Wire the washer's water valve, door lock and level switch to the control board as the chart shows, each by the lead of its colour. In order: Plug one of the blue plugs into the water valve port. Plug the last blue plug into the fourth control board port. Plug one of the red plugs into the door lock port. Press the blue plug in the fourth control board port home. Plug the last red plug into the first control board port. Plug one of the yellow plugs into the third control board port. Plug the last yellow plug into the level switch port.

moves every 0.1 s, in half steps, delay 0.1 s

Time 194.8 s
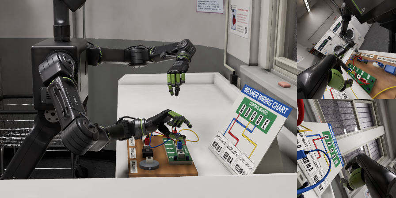C513 R531618645586536463549421537017t515524625i516569626m506544574r490540566l478539560e447604584 L525600723501596473541524588018t515476624i515430625m506457574r490460566l479461560e483575804

L494496538505464509500
L494498538505466509500
L494498538505466509500e464484537
L494498540505464509500
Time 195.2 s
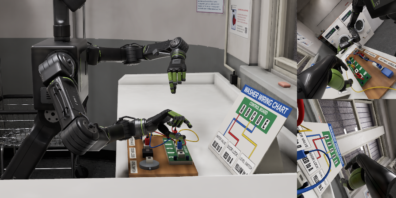C513 R531618645586536463549421537017t515524625i516569626m506544574r490540566l478539560e447604584 L524599731501597477515522596018t515476624i515430625m506457574r490460566l479461560e476573813

L494498540505464507500
L492504539505464507500
L492504539505464507500
L494504540505464507500
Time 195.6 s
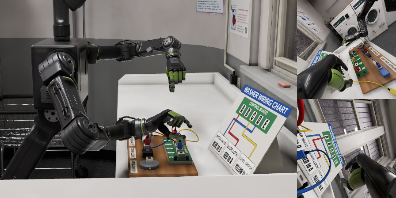C513 R531618645586536463549421537017t515524625i516569626m506544574r490540566l478539560e447604584 L523600740501598481487519597018t515476624i515430625m506457574r490460566l479461560e467570821

L494502540507464507500
L494502542507464505500
L494502542505464505500
L494502540505464505500
